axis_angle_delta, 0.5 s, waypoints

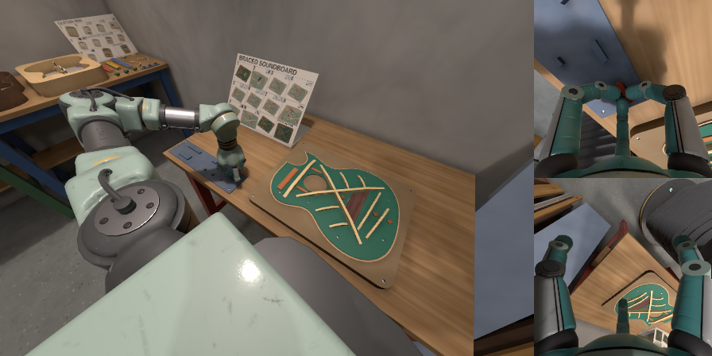R 332 -299 219, 0 0 -100, -35 94 0, 142, tips 0 -82 147, 71 41 147, -71 41 147. L 305 457 13, 0 0 -100, 99 14 0, 9, tips 0 13 133, 11 -7 134, -11 -7 133. Base. Head 45 50. Camera 78 55 529, 45 46 -77, 71 -71 0

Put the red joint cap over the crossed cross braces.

right position: 0.0 -0.1 0.0; rotation: -0.06 0.15 -0.99 0.7; index: 0.0 0.0 0.0; middle: 0.0 0.0 0.0
left position: 0.0 0.0 1.1; rotation: 0.05 -0.37 -0.93 0.9; gripper: 0.0; thumb: 0.0 -0.4 -0.3; index: -0.5 0.3 -0.3; middle: 0.5 0.4 -0.2
base: 0.0 0.0 0.0
